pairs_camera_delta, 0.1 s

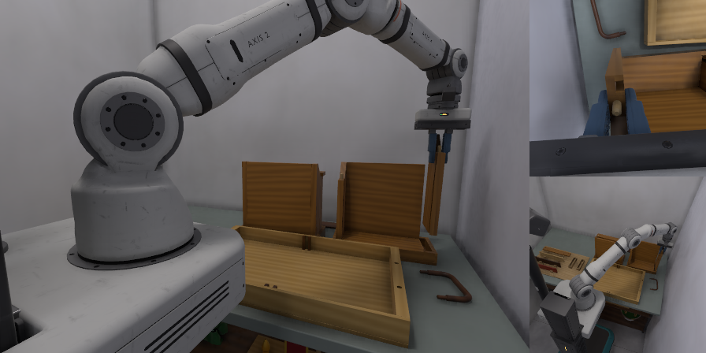R 437 -45 687, -2 99 10, -93 -6 35, 16. Base. Camera 343, -1 -99 -15

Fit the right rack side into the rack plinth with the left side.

position x=+32 y=+11 z=+18 rotation rx=+0.2 ry=+0.1 rz=-0.4 grip=-16 | base forward=+0 left=+0 turn_left=+0.0
